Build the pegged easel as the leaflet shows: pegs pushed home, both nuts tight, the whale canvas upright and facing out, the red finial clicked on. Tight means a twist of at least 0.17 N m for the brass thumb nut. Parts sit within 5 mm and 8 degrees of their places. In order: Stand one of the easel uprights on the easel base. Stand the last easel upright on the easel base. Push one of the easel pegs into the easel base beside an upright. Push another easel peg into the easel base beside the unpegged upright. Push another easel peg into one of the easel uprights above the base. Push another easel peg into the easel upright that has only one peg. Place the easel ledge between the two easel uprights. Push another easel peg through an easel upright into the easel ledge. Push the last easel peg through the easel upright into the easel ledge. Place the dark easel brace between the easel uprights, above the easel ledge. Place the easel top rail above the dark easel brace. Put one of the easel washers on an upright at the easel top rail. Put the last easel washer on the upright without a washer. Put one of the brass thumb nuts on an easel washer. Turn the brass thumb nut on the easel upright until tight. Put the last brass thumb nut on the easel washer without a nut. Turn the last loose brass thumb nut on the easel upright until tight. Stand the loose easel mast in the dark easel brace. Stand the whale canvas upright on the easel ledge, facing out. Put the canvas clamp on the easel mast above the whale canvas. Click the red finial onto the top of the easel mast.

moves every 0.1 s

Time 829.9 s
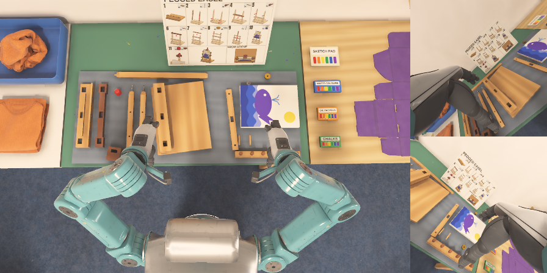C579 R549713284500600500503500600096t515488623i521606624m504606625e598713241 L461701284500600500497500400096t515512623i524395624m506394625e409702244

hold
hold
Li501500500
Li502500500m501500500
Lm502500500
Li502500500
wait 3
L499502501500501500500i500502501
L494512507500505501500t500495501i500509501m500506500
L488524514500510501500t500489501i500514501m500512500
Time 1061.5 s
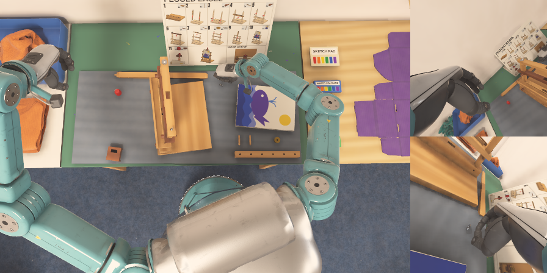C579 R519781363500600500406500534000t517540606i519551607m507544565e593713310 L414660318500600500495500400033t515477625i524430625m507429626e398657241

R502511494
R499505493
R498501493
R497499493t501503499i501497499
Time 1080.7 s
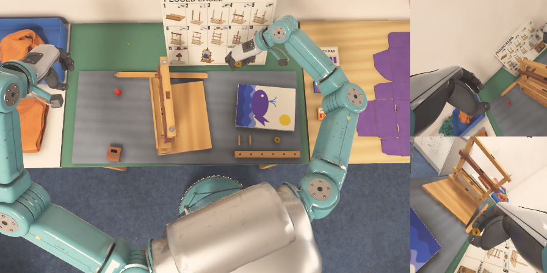C579 R527734361495600503401496486017t515530624i524562625m506563625e601696313 L414660318500600500495500400033t515477625i524430625m507429626e398657241

R459461490500495503500
R458462490500495503500
R458463490500495504500
R458464491499495504500
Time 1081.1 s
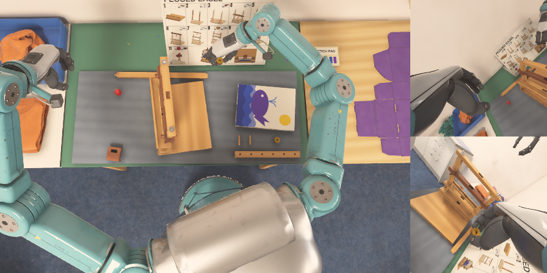C579 R510718357490600502403491478017t515530624i524562625m506563625e590691318 L414660318500600500495500400033t515477625i524430625m507429626e398657241

R457464491499494504500
R456465490500494504500
R454467490500494504500e461481506
R453469491500493504500
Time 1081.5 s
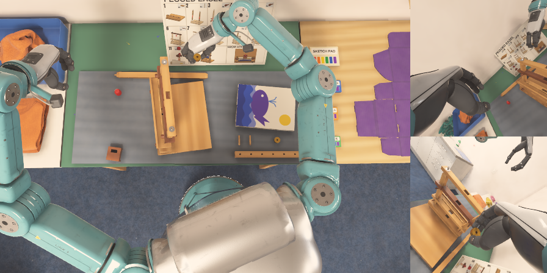C579 R491704353485599500406486470017t515530624i524562625m506563625e574684322 L414660318500600500495500400033t515477625i524430625m507429626e398657241

R451472492499493505500
R451478492499494505500t501513496i499494498m500494497
R457490494500495503500t501514496i499493498m500493497
R467501496500497502500
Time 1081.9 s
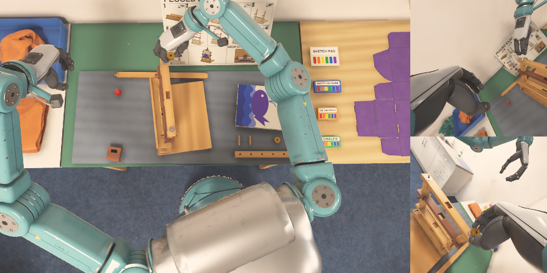C579 R472697350480598497410481462017t515530624i524562625m506563625e554678321 L414660318500600500495500400033t515477625i524430625m507429626e398657241

R481504499
hold
hold
R501500500
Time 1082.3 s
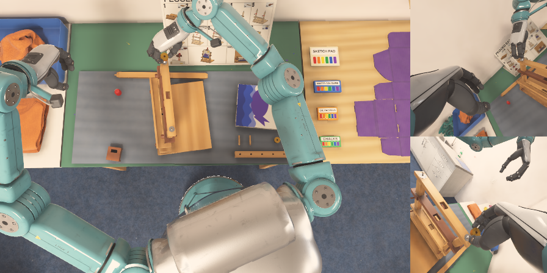C579 R469698350479598497410480462017t515530624i524562625m506563625e549677320 L414660318500600500495500400033t515477625i524430625m507429626e398657241

hold
R500503500
R501507501499499500500
R501507501498499500500
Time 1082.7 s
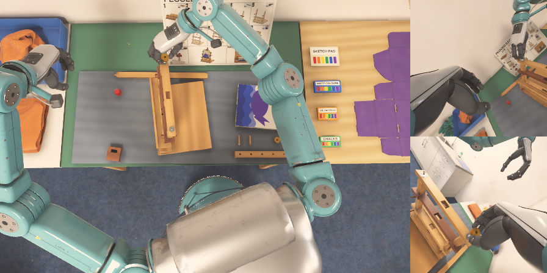C579 R469700350479598496410480461017t515530624i524562625m506563625e550678320 L414660318500600500495500400033t515477625i524430625m507429626e398657241

R500504500
R500503500
R499505500
R499507500
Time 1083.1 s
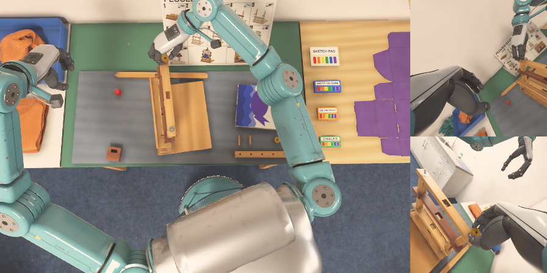C579 R468701350479598495410479461017t515530624i524562625m506563625e549679320 L414660318500600500495500400033t515477625i524430625m507429626e398657241

R498508500
R499507500
hold
R500501500
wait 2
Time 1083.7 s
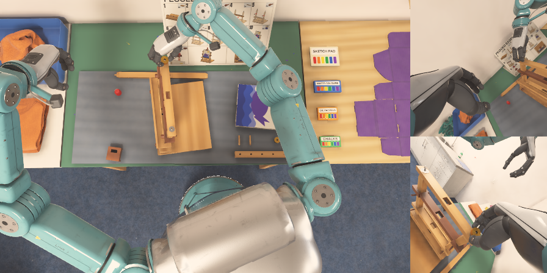C579 R468703350479598495410479461017t515530624i524562625m506563625e549680320 L414660318500600500495500400033t515477625i524430625m507429626e398657241

R500501501501503500500t501519493i498490496m500491496
R499501502500509500500t501521493i498489496m500490496
R499501502497524499500t502522493e529505506
R500501501492539499500
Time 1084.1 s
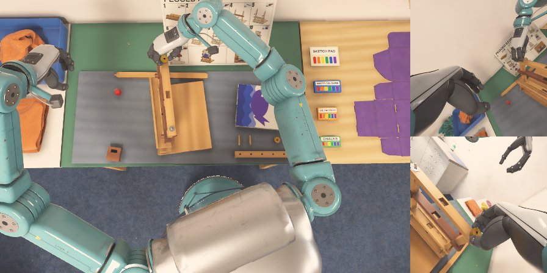C579 R468703350480598498405480477016t514531624i524561625m506563624e555682321 L414660318500600500495500400033t515477625i524430625m507429626e398657241

R501501500490546499500
R500502499490546499500
R500502499490546499500
R500501499490546499500e502494500
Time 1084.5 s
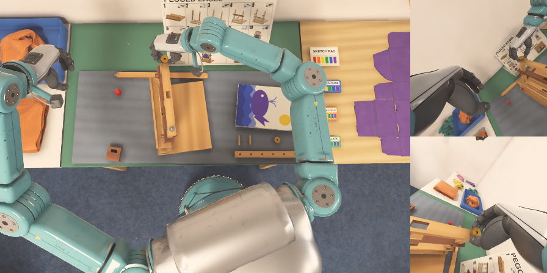C579 R468703350480598497411483542016t514531624i524561625m506563625e566679322 L414660318500600500495500400033t515477625i524430625m507429626e398657241

R500501500490548499500
R499502500489552498500
R499501500488555498500
R499501500488556498500e458484492
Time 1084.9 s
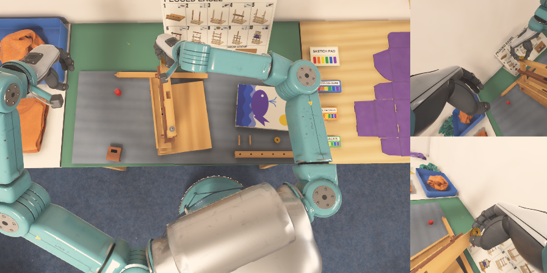C579 R468703350479598497462495592016t514531624i524561625m506563625e558676321 L414660318500600500495500400033t515477625i524430625m507429626e398657241

R500501500488556497500e453480487
R500501500488556497500t505521492i497489496m500489495
R500501499489551497500t503514496i498493498m500493497
R500501498493533498500t500503499i500498499m500498499e467491484
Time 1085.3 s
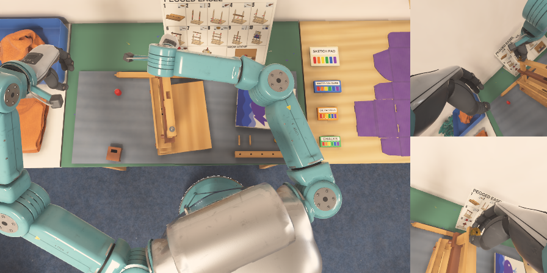C579 R467703350479598496538512592016t515531624i524561625m506563624e539670315 L414660318500600500495500400033t515477625i524430625m507429626e398657241

R500501499499509499500t499500500i501501500m500501500
R500501500505478500500t499499500i500501500m500502500e523494509
R500501500509456501500t500499500i500502500m500502500
R501501500511446502500t500498500i500503500m500503500
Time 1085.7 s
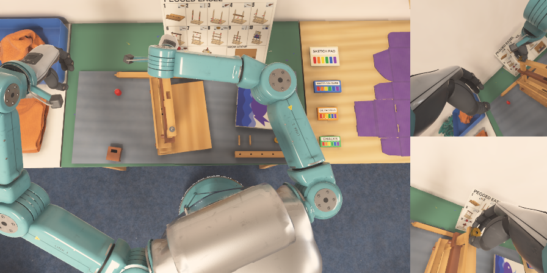C579 R467703350480598497519507598021t514528624i524563625m506565625e544668317 L414660318500600500495500400033t515477625i524430625m507429626e398657241

R501501500512444502500t500495499i500506500m500505500
R501499500512443502500t501495500
R501499500511444502500t501497500
R501499501511447502500m500501501
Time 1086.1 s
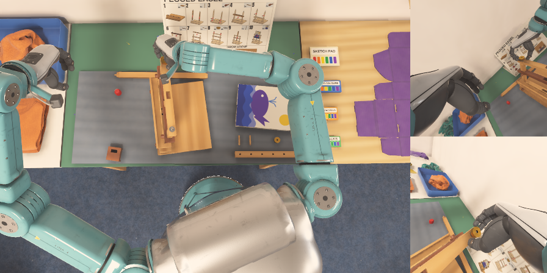C579 R468704350480598497443491582030t515524624i524569625m506570625e563674322 L414660318500600500495500400033t515477625i524430625m507429626e398657241

R500499502511450503500
R500499502510451503500
R500499501510453502500
R500500501510453502500
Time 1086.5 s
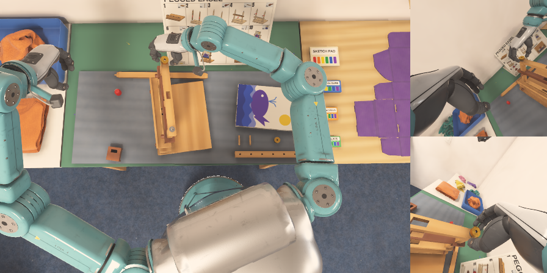C579 R468704350480598497405481523031t515524624i524569625m506570626e565681322 L414660318500600500495500400033t515477625i524430625m507429626e398657241

R499500501510452502500
R499500501509456502500t500504500i500498500m500496499
R499500499507471502500t500509500i500492500m500490499
R500500500503492500500t500502500i499500501m500499500
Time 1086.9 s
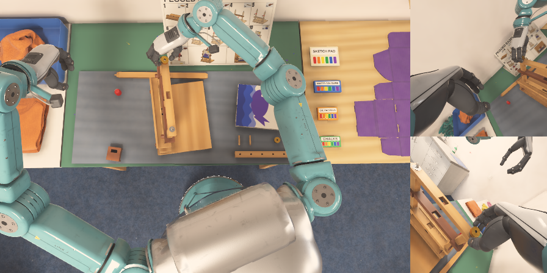C579 R467704350478598497409478465024t515527624i524567625m506566625e551681320 L414660318500600500495500400033t515477625i524430625m507429626e398657241

R501500501497519498500t501508498i499497499m500497499
R501500501492538498500t502514495i499495498m500495497e540504507
R501500499490545499500t503523492i499488497m499488496
R500500498490545500500
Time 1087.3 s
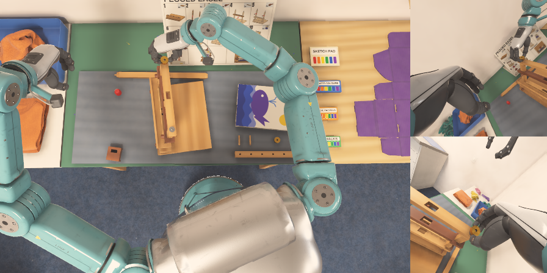C579 R468704351480598497402480507016t515533623i524566625m506562624e563681322 L414660318500600500495500400033t515477625i524430625m507429626e398657241

R499499498490545499500t503519494i498488497m500492498
R500499499490546499500i497488496
R500500499490547499500m500493497
R499500499489551499500i498488496
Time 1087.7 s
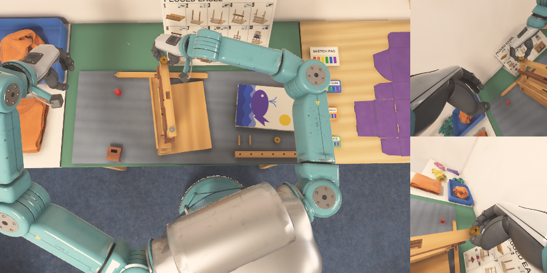C579 R468704350480598497428487568015t514533623i524565625m506561624e566675322 L414660318500600500495500400033t515477625i524430625m507429626e398657241

R498499499488554499500
R498499500488556498500
R499499500488557498500
R499500500488557497500
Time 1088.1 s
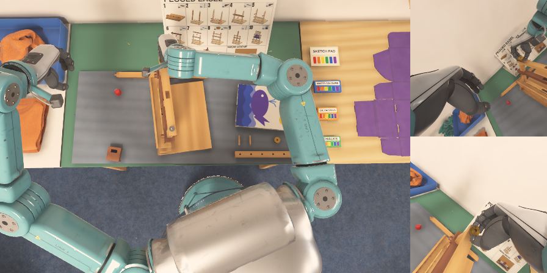C579 R467704350479598497497503600015t514533623i524565625m506561624e551670319 L414660318500600500495500400033t515477625i524430625m507429626e398657241

R499500500489553497500t503515495i498491497m500495498
R500500499492537498500t501505498i499497499m500498499
R501500499497515499500t500499500i500501500m500501500
R501500500503484500500i500501500m500501500e516498507
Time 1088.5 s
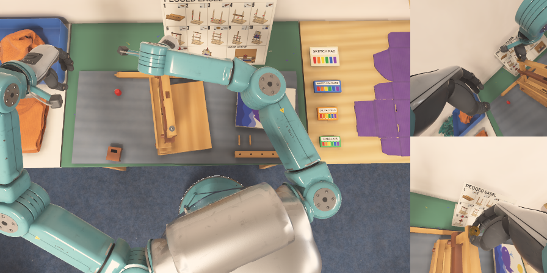C579 R467704350479598497547513587017t513531623i524565625m506561624e536669313 L414660318500600500495500400033t515477625i524430625m507429626e398657241

R501500501508459501500t500499500i500502500m500502500
R502500500511447502500t500499500i500503500m500503500
R501501500511444502500t500497500i500504500m500504500
R500501500511444502500t500497500m500504500e548512511
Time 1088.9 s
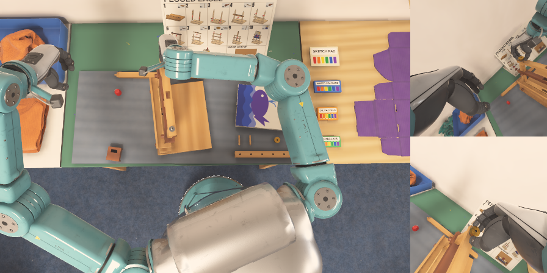C579 R468704350480598497483499598022t514529624i524569625m506565624e554672320 L414660318500600500495500400033t515477625i524430625m507429626e398657241

R500500500511444502500i501500500m500502500
R501500500511447502500t501498500i500499500m500502500
R501500501510451502500t501498501m500502501e520512502
R500501501510453502500t501498501i499500500m500502501
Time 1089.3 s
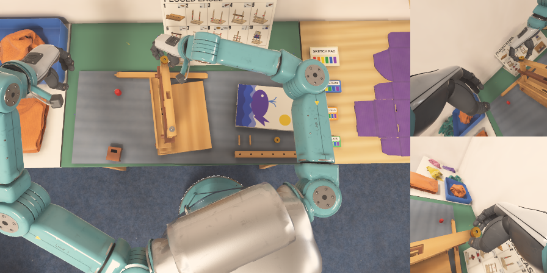C579 R468704350480598497421486559027t514526624i524569625m506568624e566676322 L414660318500600500495500400033t515477625i524430625m507429626e398657241

R500500501509454502500t501498501m500502501
R500500501509455503500i500501500
R499500501509454502500
R499500501510453502500t500503500i500499500m500499500
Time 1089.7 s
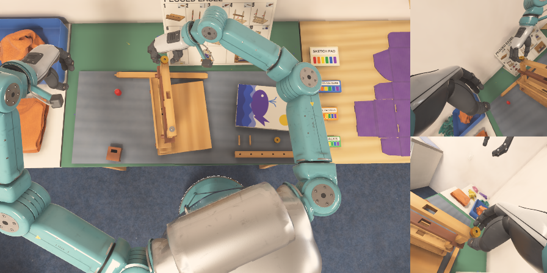C579 R468704350479598497402479496030t515524625i524570625m506569625e561681322 L414660318500600500495500400033t515477625i524430625m507429626e398657241

R499500500508464502500t500506500i500493500m500493500
R499500499505480501500t500506500i500490500m500490500
R500500500502493500500t500506500i500496500m500495500
Rt500501500i500495500m500496500
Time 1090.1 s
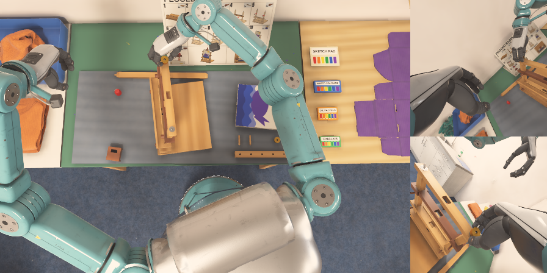C579 R468704350478598497410479461019t515528625i524563625m506562626e550680320 L414660318500600500495500400033t515477625i524430625m507429626e398657241

Rt501508497i499498499m500498498
R500500500t501516495i499493498m500493497
Rt502525491i498490496m500490495
Rt502523492i498489496
R500499500500502500500i498488496m499489495
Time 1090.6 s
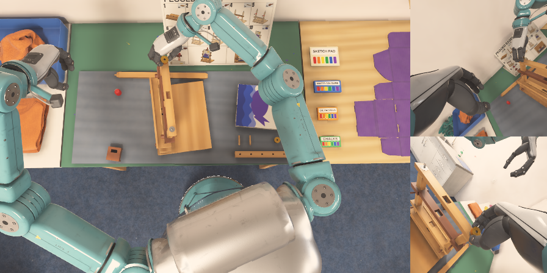C579 R468704350478598497410479462016t515531624i524562625m507562625e550680320 L414660318500600500495500400033t515477625i524430625m507429626e398657241

R500500501497517499500e520502505
R501500501493535498500
R502500499490545499500
R501500499490546500500
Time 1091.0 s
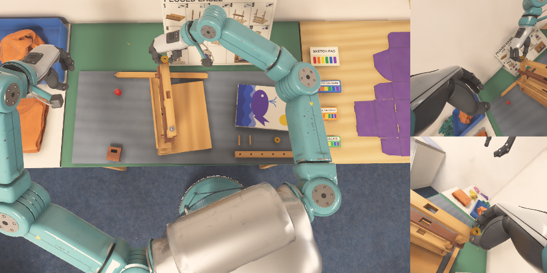C579 R468704350479598498403480511016t515531624i524562625m505562625e562681322 L414660318500600500495500400033t515477625i524430625m507429626e398657241

R500499499490545499500
R500499499490545499500
R500499499490545499500
R500500499490548499500
